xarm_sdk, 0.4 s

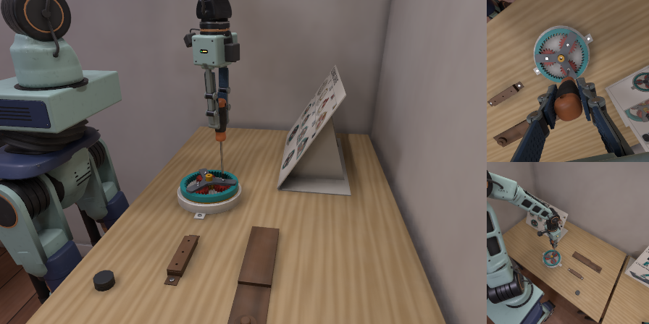R 394 66 220, 0 0 -100, 27 96 0, 31. Base. Camera 600 -701 466, -17 89 -42, 98 19 -1
arm.set_servo_cartesian([394.3, 65.6, 219.7, 180.0, 0.2, 164.4])
arm.set_gripper_position(193)
base.move(0.0, 0.0, 0.0)

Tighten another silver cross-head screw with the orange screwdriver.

arm.set_servo_cartesian([394.5, 62.4, 219.8, 180.0, 0.0, 215.4])
arm.set_gripper_position(124)
base.move(-0.1, 0.1, 0.0)
